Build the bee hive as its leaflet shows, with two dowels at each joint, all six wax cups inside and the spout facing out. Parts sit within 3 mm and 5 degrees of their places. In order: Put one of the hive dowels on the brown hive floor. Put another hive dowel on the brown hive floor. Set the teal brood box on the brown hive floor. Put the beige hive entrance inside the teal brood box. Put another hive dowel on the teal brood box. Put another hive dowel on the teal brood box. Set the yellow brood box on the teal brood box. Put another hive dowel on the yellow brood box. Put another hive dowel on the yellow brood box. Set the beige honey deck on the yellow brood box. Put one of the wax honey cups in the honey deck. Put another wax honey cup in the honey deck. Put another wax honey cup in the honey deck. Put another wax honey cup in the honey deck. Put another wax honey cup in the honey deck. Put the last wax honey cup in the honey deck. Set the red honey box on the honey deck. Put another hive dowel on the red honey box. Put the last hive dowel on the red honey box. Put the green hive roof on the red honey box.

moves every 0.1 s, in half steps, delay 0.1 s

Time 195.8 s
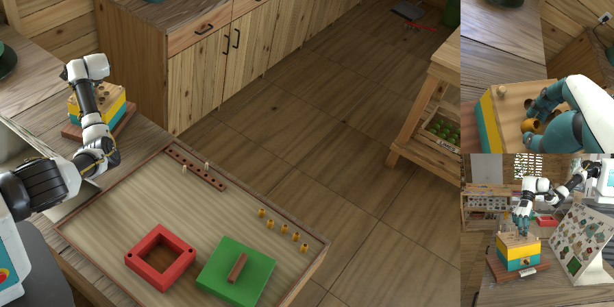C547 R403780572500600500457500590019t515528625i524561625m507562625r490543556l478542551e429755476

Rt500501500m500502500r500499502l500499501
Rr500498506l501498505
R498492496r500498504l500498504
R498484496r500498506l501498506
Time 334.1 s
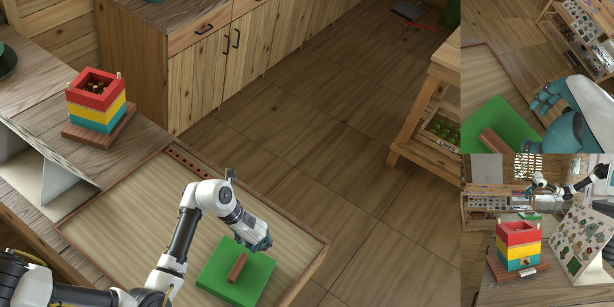C547 R538777424501600502597500474040t515520624i524574625m507574625r490540566l479539560e474758364

R477586498496534503500
R483572497498524502500
R491554498500512500500
R495528497
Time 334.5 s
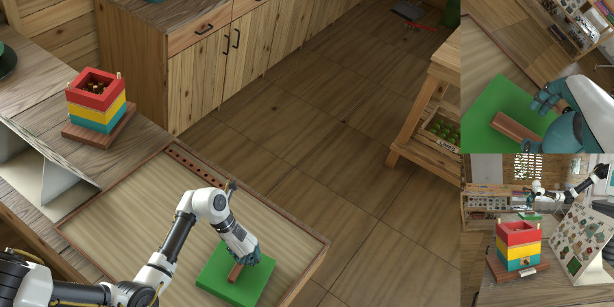C547 R534794424499600500589501455040t515520624i524574625m507574625r490540566l479539560e466765371

hold
R498496498500500500500
hold
hold
R497516496
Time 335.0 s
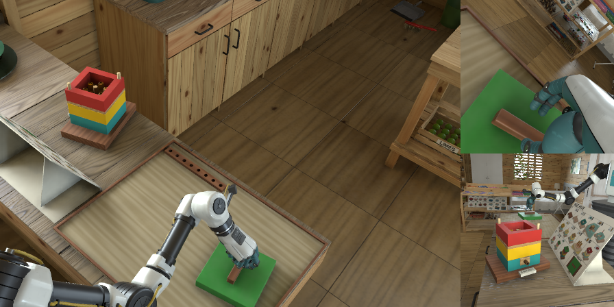C547 R534796424499600500589501454040t515520624i524574625m507574625r490540566l479539560e465766372

R498534492
R496544491
R497536494
R498528498
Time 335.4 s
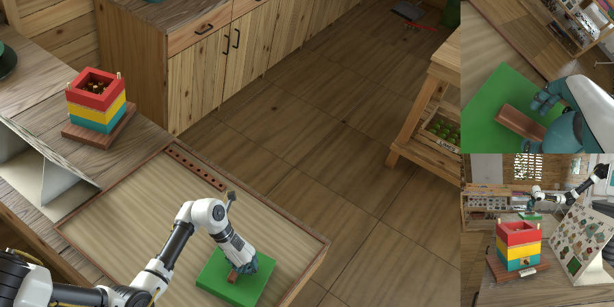C547 R534804422499600500589501454040t515520624i524574625m507574625r490540566l479539560e464768370

R498520500
R498510500
R498500498
hold
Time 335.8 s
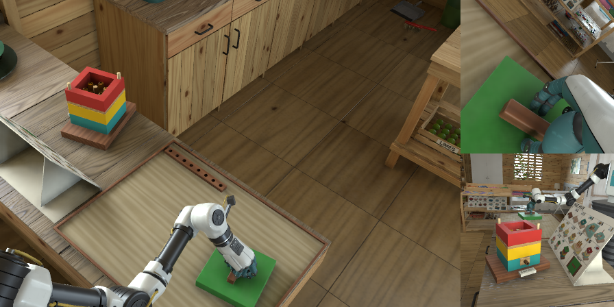C547 R534807423499600500589501454040t515520624i524574625m507574625r490540566l479539560e462769370

hold
Rt500505500i500496500m500496500
hold
Ri500496500m500496500
Rt500505500i500496500m500496500
Ri500496500m500496500
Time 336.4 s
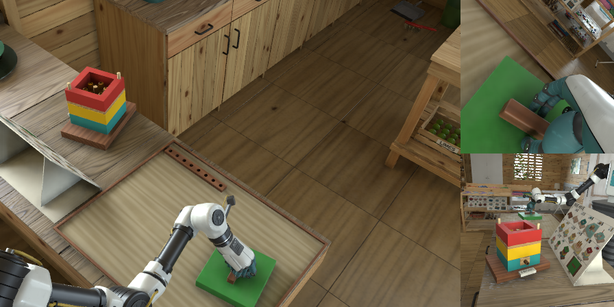C547 R534807423499600500589501454033t515522624i524571625m507570625r490540566l479539560e462769370

Rt500505500i500496500m500496500
Rt500505500i500496500m500496500
Rt500506500i500496501m500496501
Rt500506499i500496500m500496500
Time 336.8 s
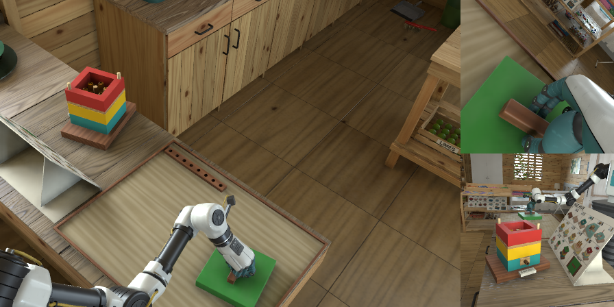C547 R534807423499600500589501454026t515525625i524566625m507565625r490540566l479539560e462769370

Rt500507499i499495500m500495500
Rt500503500i499494500m500494500
Rt500501500i500499500m500499500
Rt501510497i499497498m499496498r500500499l500501499
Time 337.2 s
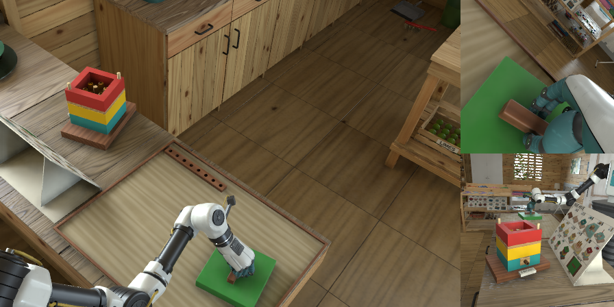C547 R535807422499600500589501454019t515527625i524561626m507561626r490540566l479539560e462769370

R494494501t502520494i499493497m499493496r500500497l500500497
R496486501t503525491i498490496m499490495l501500497
R496472501t502523493r500500497l501500497
R498456500t502523492i498488496m500488494r500500497l501501497
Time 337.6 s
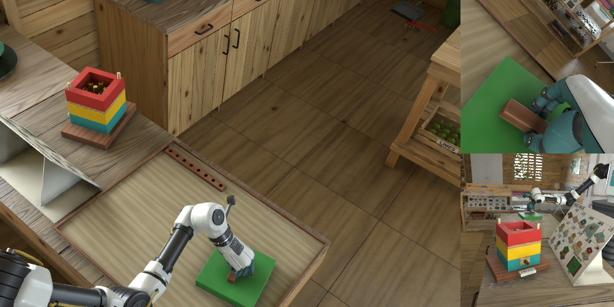C547 R534807423499600500589501454017t515530624i524562625m506562625r490540563l479539557e462769370

R498444500m500488495
R500438498r500500497l500500498
R500454498r500501497l500500498
hold
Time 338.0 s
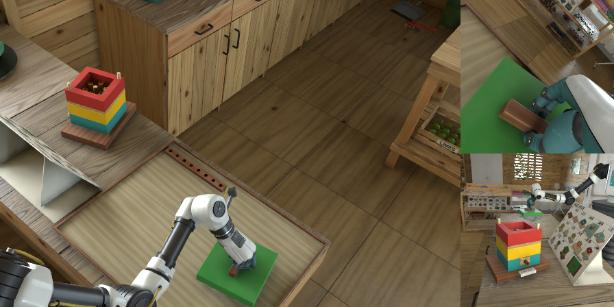C547 R535796423499600500589501454016t515530624i524561625m507561626r490540559l479540554e465766370

hold
Rr500501498l500501498
hold
R502484502500492500500
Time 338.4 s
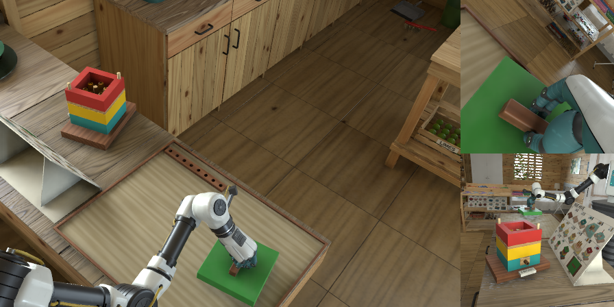C547 R535796423499600500589501454016t515530624i524561625m507561626r490541557l478540552e465766370

R514468509500476500500r500501499l500501499
R523456516500464500500
R526454519500462498500
R523458522500462500500
